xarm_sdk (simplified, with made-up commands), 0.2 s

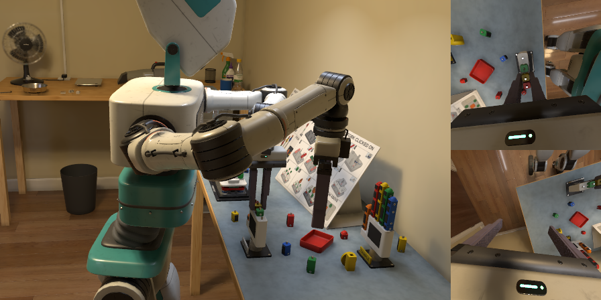R 430 -281 1117, 0 0 -100, 19 98 0, 128. L 314 -2 985, 0 0 -100, -98 -22 0, 21. Base. Camera 242 -1217 1553, -2 95 -32, 100 4 5
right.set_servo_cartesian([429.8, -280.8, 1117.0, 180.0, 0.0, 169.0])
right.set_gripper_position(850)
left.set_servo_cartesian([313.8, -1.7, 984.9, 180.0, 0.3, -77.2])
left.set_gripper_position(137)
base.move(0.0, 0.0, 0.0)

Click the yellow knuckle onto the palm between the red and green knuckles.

right.set_servo_cartesian([429.9, -280.7, 1116.9, 180.0, 0.0, 169.0])
left.set_servo_cartesian([313.8, -1.7, 979.9, 180.0, 0.3, -77.2])
left.set_gripper_position(0)
base.move(-0.1, 0.0, 0.0)
